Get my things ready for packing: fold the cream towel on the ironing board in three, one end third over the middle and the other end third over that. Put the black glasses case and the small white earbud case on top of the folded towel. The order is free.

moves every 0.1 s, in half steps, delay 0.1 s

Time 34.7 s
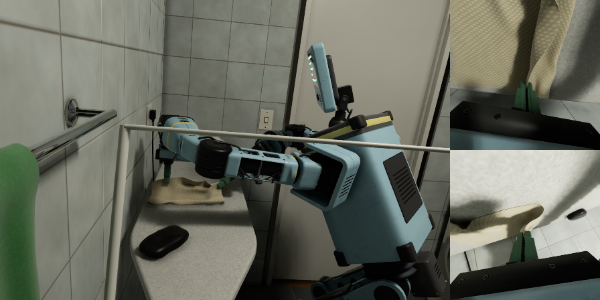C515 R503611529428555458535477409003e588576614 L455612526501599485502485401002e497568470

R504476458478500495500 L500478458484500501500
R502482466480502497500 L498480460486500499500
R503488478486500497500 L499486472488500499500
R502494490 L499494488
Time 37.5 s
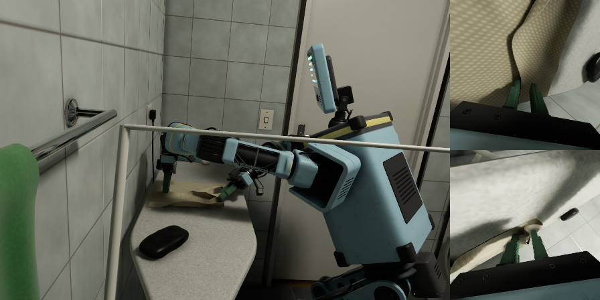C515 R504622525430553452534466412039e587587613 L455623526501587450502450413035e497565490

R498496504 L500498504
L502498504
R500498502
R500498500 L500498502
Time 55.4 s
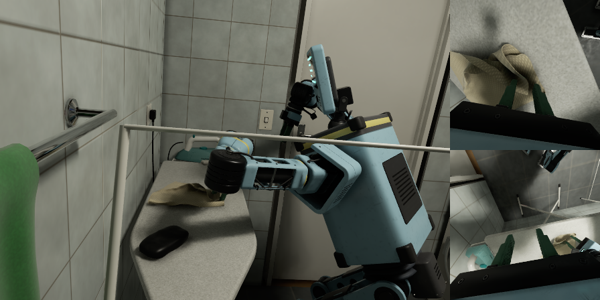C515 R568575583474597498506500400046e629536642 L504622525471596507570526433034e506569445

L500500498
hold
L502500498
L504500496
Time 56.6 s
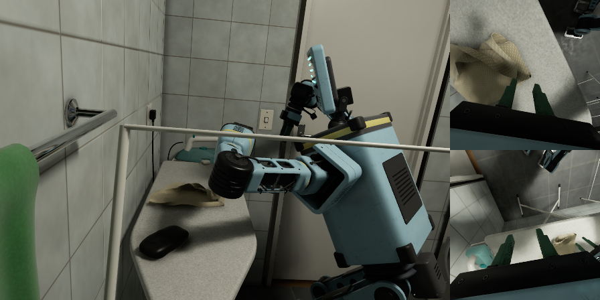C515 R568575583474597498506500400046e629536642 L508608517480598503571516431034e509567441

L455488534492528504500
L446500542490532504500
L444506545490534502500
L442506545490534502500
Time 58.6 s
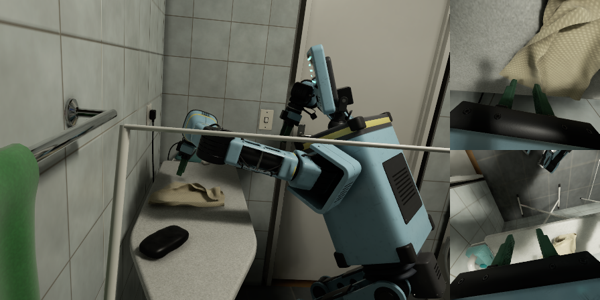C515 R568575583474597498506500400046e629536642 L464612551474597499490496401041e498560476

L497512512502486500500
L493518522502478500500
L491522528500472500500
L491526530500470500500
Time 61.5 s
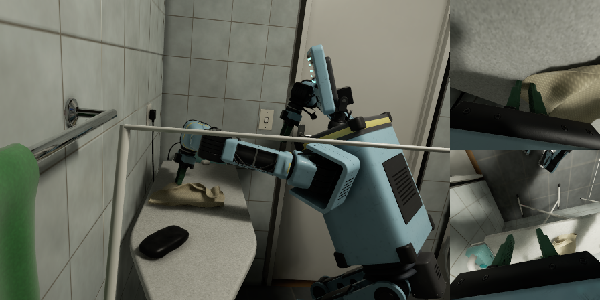C515 R568575583474597498506500400046e629536642 L461627561478597487539497408014e497566495

L502504492498502500495
L502504494498502498497
L502504494498500498497
L502504492
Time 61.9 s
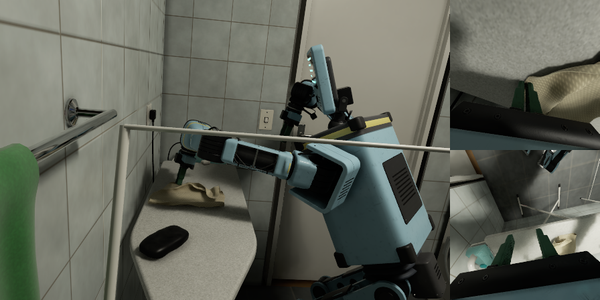C515 R568575583474597498506500400046e629536642 L462627560478597487538496408002e497566494

L502506494500500500497
hold
hold
L500492496500508496504
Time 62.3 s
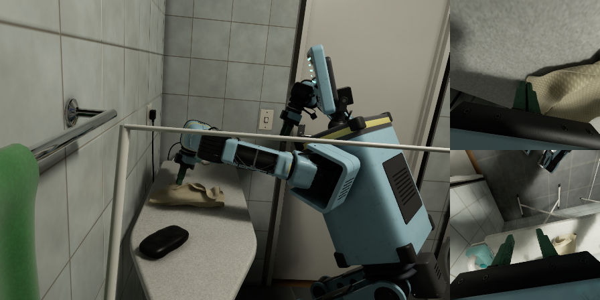C515 R568575583474597498506500400046e629536642 L462627560477597487538496408002e497566494

L500478492502516490500
L498464490505522486500
L497454484505526484500
L495454478505528484500
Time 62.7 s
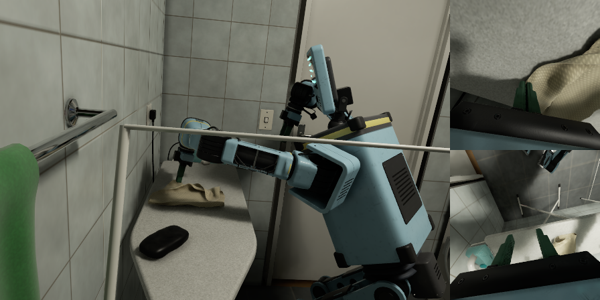C515 R568575583474597498506500400046e629536642 L462621558484598492526496403002e497564489

L493456472503528482500
L490460466503528482500e501486480
L490462462503530482500
L490468456503530482500
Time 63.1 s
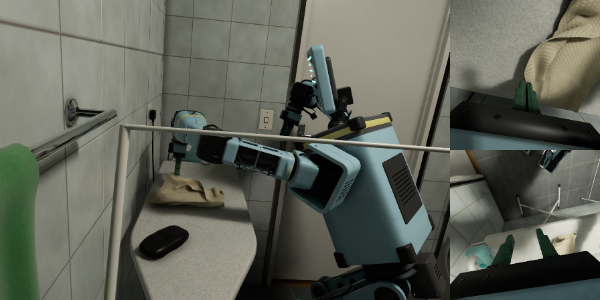C515 R568575583474597498506500400046e629536642 L460612551496600497504497400002e497562484

L488474453501528482500
L486478447501530486500
L485482443502532492500
L485490439502534498500
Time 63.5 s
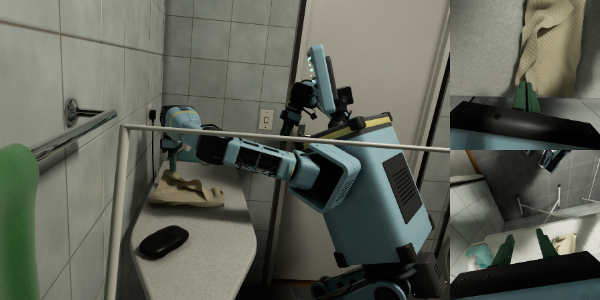C515 R568575583474597498506500400046e629536642 L457606540508600498481500402002e497562478

L485500437502534504500
L485510441502534506500
L487518445502534506500e510508448
L488530451502534506500
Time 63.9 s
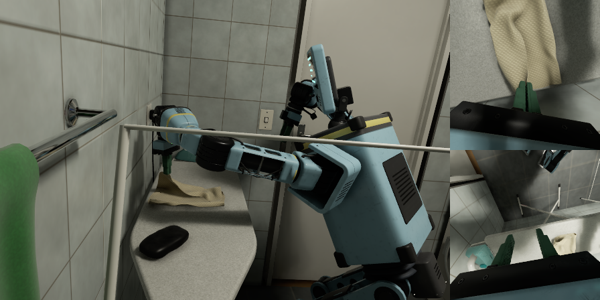C515 R568575583474597498506500400046e629536642 L454607527505600498456501410002e499564467

L488536456502532506500
L490542464502532506500
L495546472502530504500
L497544482502518504500
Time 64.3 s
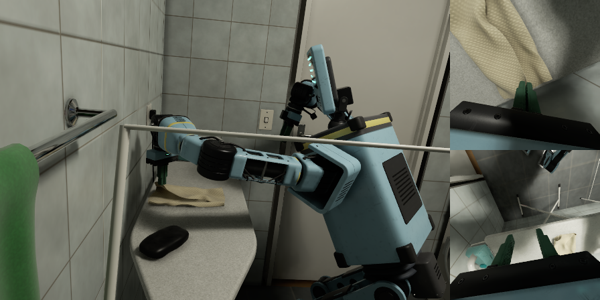C515 R568575583474597498506500400046e629536642 L452615518501600500435500424002e500569458

L498540490500506502500
L498524496500502500500
hold
L500500500
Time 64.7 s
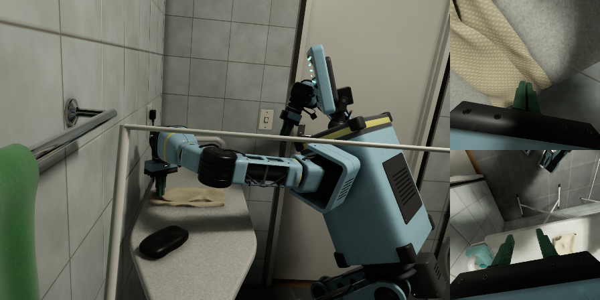C515 R568575583474597498506500400046e629536642 L452622516500600500431500428002e501571457

hold
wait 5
L498500496506496500500
L498498490510492502500
L497498486516488501500
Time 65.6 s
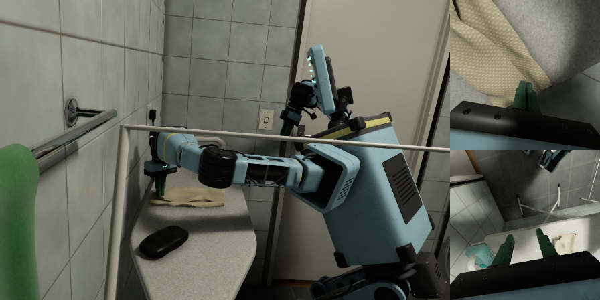C515 R568575583474597498506500400046e629536642 L451622515500600503432502426002e501571454

L495498482520484501500
L495498482520484501500
L495498484518486501500
L495500486516488499500
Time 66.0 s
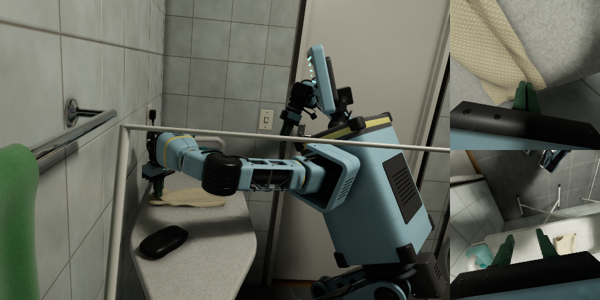C515 R568575583474597498506500400046e629536642 L450621512498599517441512420002e505573446

L498500490512492499500
hold
L500498500
hold
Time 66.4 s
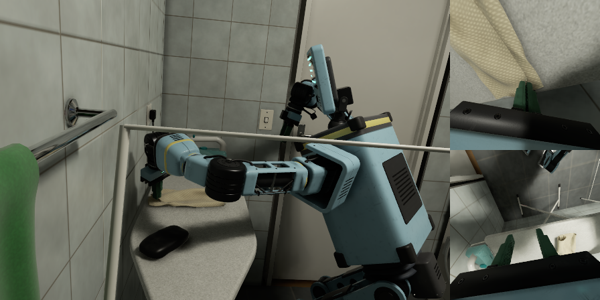C515 R568575583474597498506500400046e629536642 L450621510497597523445518418002e506574443

hold
L500500500500498500532
hold
L500500498500500500500
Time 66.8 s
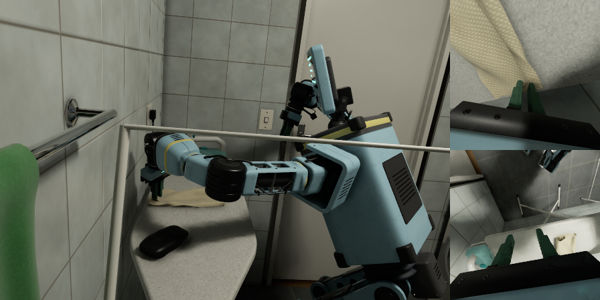C515 R568575583474597498506500400046e629536642 L450621510497597523446518418026e506574443

hold
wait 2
L500500498
L500500496
L502500494
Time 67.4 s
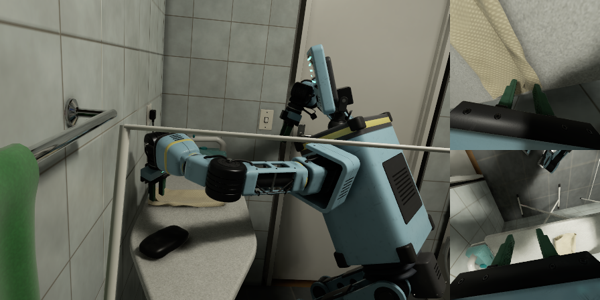C515 R568575583474597498506500400046e629536642 L450621510497597523445518418034e507574443

L503500484
L503498470
L506486460
L512470453
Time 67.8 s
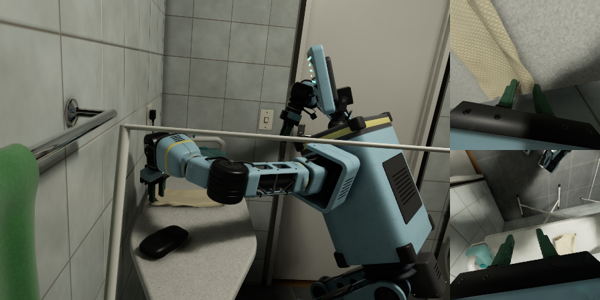C515 R568575583474597498506500400046e629536642 L451621505497597523445518418034e509575439

L520452459
L525436469
L523436479
L517452485
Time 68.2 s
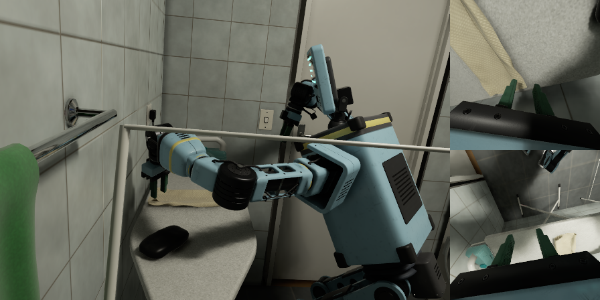C515 R568575583474597498506500400046e629536642 L455609497496597523445518418034e513574434

L510472492
hold
hold
hold
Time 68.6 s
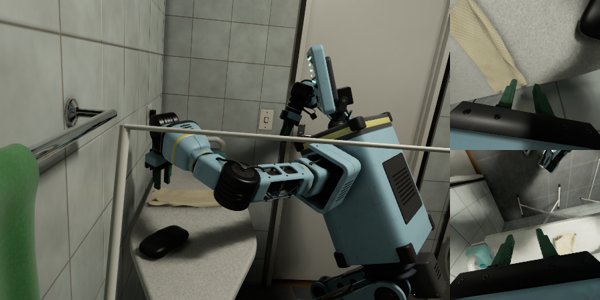C515 R568575583474597498506500400046e629536642 L457604495497597523445518418034e513574433

L500500500
L500500498500498500540
L502500490498490500540
L505502478498482498540
L509502470498474496540
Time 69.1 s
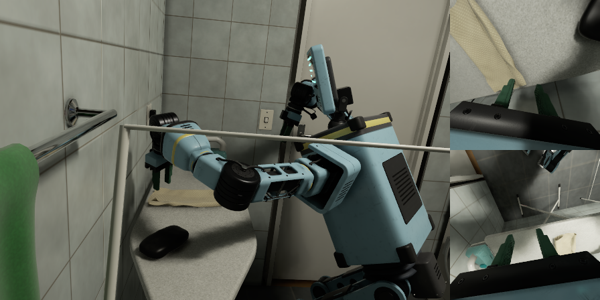C515 R568575583474597498506500400046e629536642 L457604494496597522450517415057e514574432

L508502464498466494540
L508502462498464494532
L508502460496464494500
L510502459496464494500
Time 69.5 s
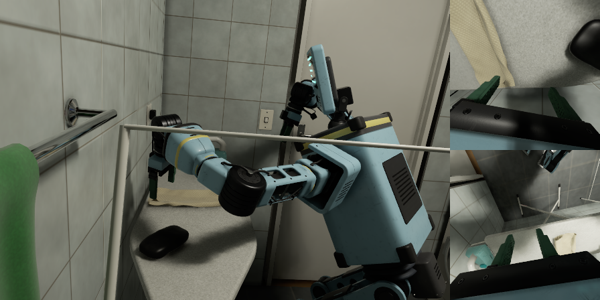C515 R568575583474597498506500400046e629536642 L459604486494598519473517405110e518576428

L510502461496464496500
L510502461496464496500
L510502459498466494500
L510502459498466494500
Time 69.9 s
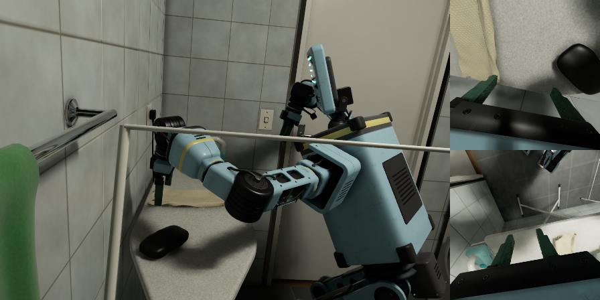C515 R568575583474597498506500400046e629536642 L461605477493599514501514401110e522577423

Re500500500 L510502461496464494500e513514487
L510502461496464494500
L508502462496464496500
L510504459496464494500
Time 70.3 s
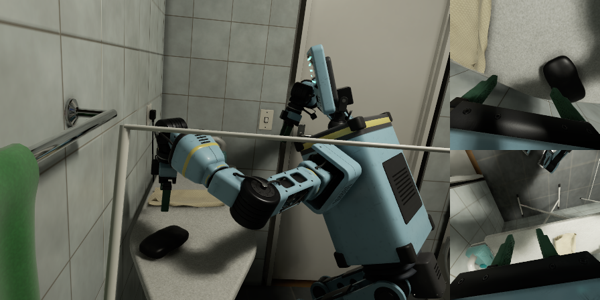C515 R568575583474597498506500400046e629536642 L463605468494599510528511405110e525580421

L510502461498466494500
L510502461498466496500
L510502459496464496500
L510502461496464494500
